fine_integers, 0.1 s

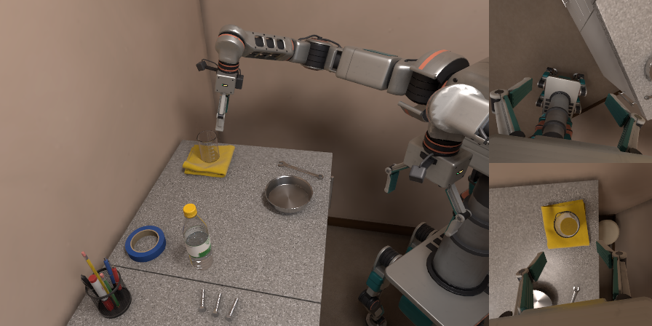R 568 -662 188, 17 -13 -98, -59 -81 0, 106. L 418 -14 211, 0 0 -100, 0 -100 0, 144. Camera 991 261 817, -36 -68 -64, -85 52 -7
56841,-66235,18846,29038,-9512,3161,10581,41840,-1448,21128,31415,10,-20,14400

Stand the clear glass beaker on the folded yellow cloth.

54861,-64850,20546,29073,-9529,2991,10580,41860,-1454,21129,31413,10,-1,14400
